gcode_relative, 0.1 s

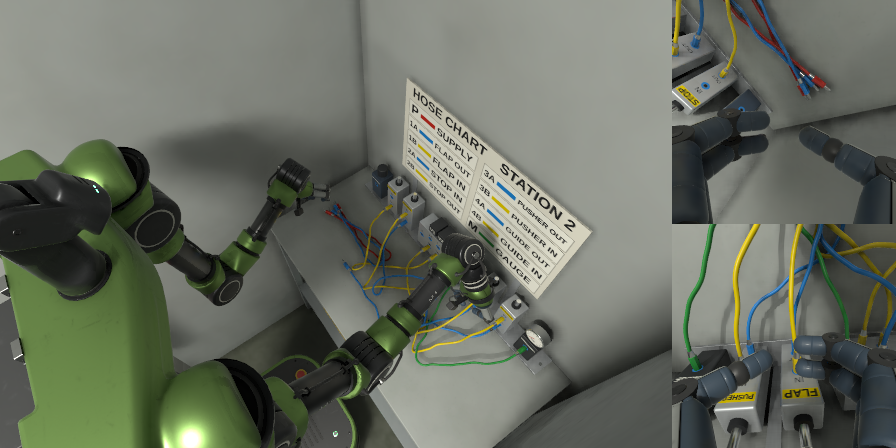R 648 -172 149, 4 0 -100, 0 100 0, 18, tips 0 -18 130, 12 16 131, -12 17 131. L 506 369 169, 54 -1 -84, -63 66 -41, 24, tips 0 21 130, 12 -20 131, -12 -20 131. Base. Camera 212 -380 1277, 22 48 -85, 83 -54 -10

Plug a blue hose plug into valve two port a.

T1 G91 G1 X0.0 Y0.0 Z0.0 A0.0 B0.0 C0.0 S17.3
T2 G91 G1 X4.5 Y-1.6 Z-8.4 A-1.5 B1.3 C2.8 S24.5
